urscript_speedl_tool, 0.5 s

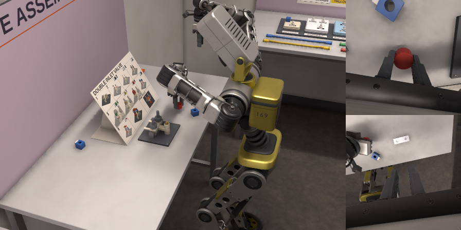R 116 868 1828, 0 100 0, 34 0 94, 22. L 2 1144 1689, 0 100 0, -70 0 -71, 33. Base. Camera 1190, -1 58 81, 100 2 0

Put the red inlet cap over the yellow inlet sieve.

speedl(in_tool([0.000, 0.000, 0.000, 0.00, 0.00, 0.00]), a=5) # right
rq_move(205) # right
speedl(in_tool([0.090, 0.194, -0.111, 0.00, 0.00, -1.60]), a=5) # left
rq_move(255) # left
set_base([0.000, 0.000, 0.000])
